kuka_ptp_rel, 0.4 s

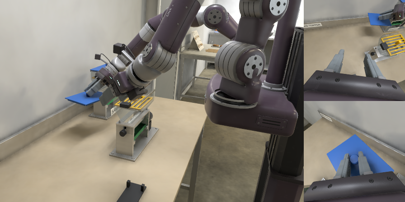R joints -5 48 35 56 -87 -30 -123, 659 -20 204, 53 55 -64, 72 -69 0, 25. L joints 40 -16 58 112 -90 -42 -145, 396 277 312, 68 -30 -67, -41 -91 -1, 56. Torso joints 840. Base. Camera 71 936 570, 28 -90 -34, -95 -32 6

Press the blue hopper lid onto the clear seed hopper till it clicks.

R: PTP_REL {A1 -2.74, A2 -17.44, A3 2.96, A4 13.64, A5 -2.12, A6 -0.63, A7 1.62}
R: GRIP(0.0)
